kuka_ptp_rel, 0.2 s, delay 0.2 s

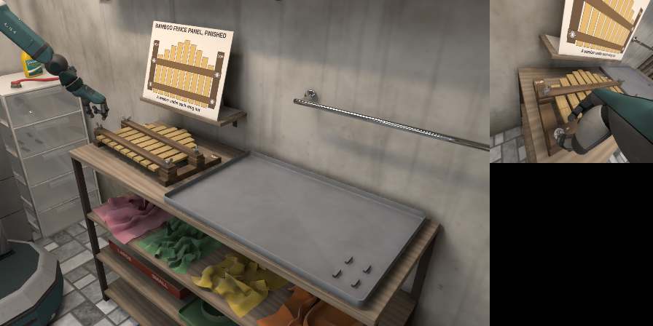R joints -57 27 114 8 27, 331 471 122, -25 12 -96, 81 57 -14, 17, tips 16 25 124, 15 70 125, 6 44 74. Torso joints 618. Base. Camera 1682 -251 650, -57 68 -46, 77 64 0

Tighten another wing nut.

PTP_REL {A1 0.14, A2 0.15, A3 -0.17, A4 0.06, A5 -0.08}
GRIP(16.4)
SET_base({forward 18.0, left 0.0, turn_left 0.01})
